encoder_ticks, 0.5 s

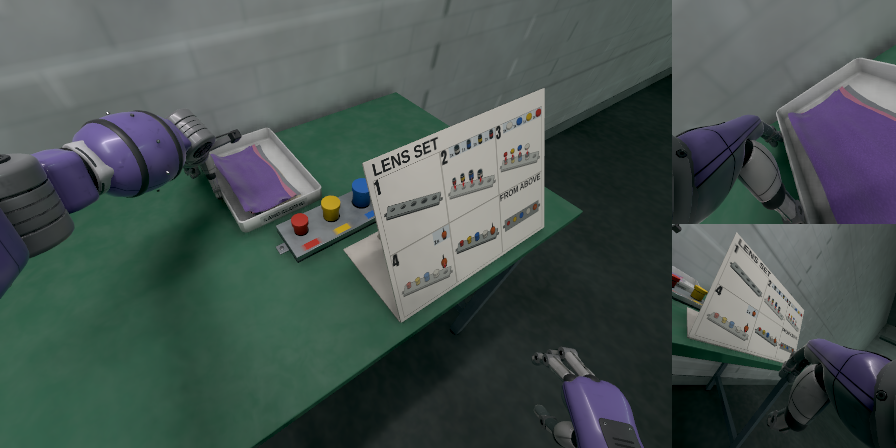R joints -36 50 -5 139 -51 -38 88, 298 -253 60, 50 0 -87, 87 0 50, 52, tips 15 14 124, 24 80 126, 6 81 125, -10 40 66. L joints 84 44 -79 53 42 -57 75, 624 440 31, 0 0 -100, -65 -76 0, 96, tips 16 8 123, 24 -106 124, 7 -107 125, -10 -40 66. Torso joints 476. Base. Head 12 50. Camera 139 16 541, 63 13 -77, 21 -98 0
1644,2621,1997,3627,1463,1620,3050,52,15,14,124,24,80,126,6,81,125,-10,40,66,2998,2543,1149,2649,2524,1399,2900,96,16,8,123,24,-106,124,7,-107,125,-10,-40,66,476,0,0,2048,2184,2618

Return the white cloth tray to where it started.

1644,2621,1997,3627,1463,1620,3050,52,15,13,124,24,80,126,6,81,125,-10,40,65,2999,2536,1149,2643,2520,1398,2903,96,19,9,123,24,-106,124,7,-106,125,-10,-41,65,476,0,0,2048,2184,2617
